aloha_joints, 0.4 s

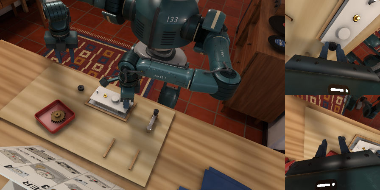R joints 114 67 -99 121 -76 96 -158, 368 -278 135, 0 0 -100, -53 85 0, 37. L joints 96 18 -93 102 95 -88 -161, 400 12 63, 0 0 -100, -91 -42 0, 25. Torso joints 358. Base. Camera 875 207 737, -62 -17 -77, -39 91 11
[1.671, 0.320, -1.626, 1.788, 1.660, -1.528, -2.812, 0.22, 1.982, 1.172, -1.731, 2.112, -1.318, 1.679, -2.760, 0.34, 0.358, 0.000, 0.000, 0.000]

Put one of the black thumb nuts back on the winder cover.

[1.669, 0.320, -1.627, 1.788, 1.658, -1.527, -2.806, 0.36, 1.982, 1.172, -1.731, 2.111, -1.318, 1.679, -2.760, 0.34, 0.358, 0.000, 0.000, 0.000]
